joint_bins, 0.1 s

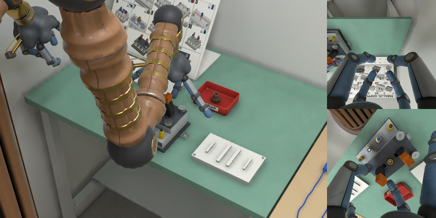R joints 19 8 -49 100 6 -105 23, 528 -32 117, 0 0 -100, 99 14 0, 52, tips 0 -36 179, 146 0 158, 0 36 178, -144 0 159. L joints 9 -37 3 144 3 -79 -48, 380 304 221, 46 7 -88, -72 61 -33, 50, tips 0 35 179, 35 0 179, 0 -35 179, -34 0 179. Torso joints 645. Base. Camera -348 -800 1102, 56 50 -66, 67 -74 0

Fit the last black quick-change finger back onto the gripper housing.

124 130 127 128 130 126 133 68 128 128 128 128 128 128 128 128 128 128 128 128 128 128 128 128 128 128 128 64 128 128 128 128 128 128 128 128 128 128 128 128 128 128 128 128
